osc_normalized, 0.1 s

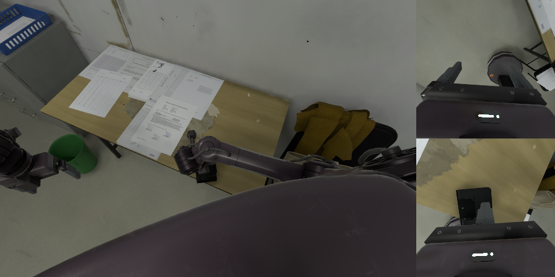R 405 -140 89, 25 -42 -87, -22 -90 38, 0. L 441 326 242, 0 0 -100, 0 -100 0, 110. Camera 117 -22 809, 46 -18 -87, -36 -93 0

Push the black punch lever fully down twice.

[0.001, -0.025, -0.059, 0.000, 0.000, 0.000, 1.00, 0.000, 0.000, 0.000, 0.000, 0.000, 0.000, -1.00]
